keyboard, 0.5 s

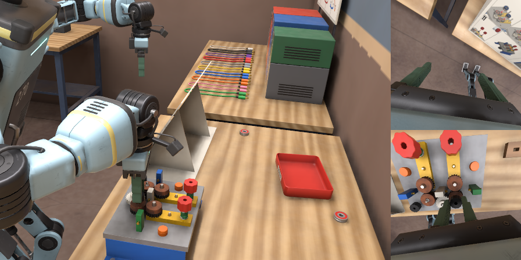R -101 521 711, 0 100 0, -1 0 -100, 27. L -178 446 1393, 0 100 0, 12 0 -99, 110. Base. Camera 654, 2 45 89, 100 -6 0

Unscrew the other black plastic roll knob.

R> q56 x27
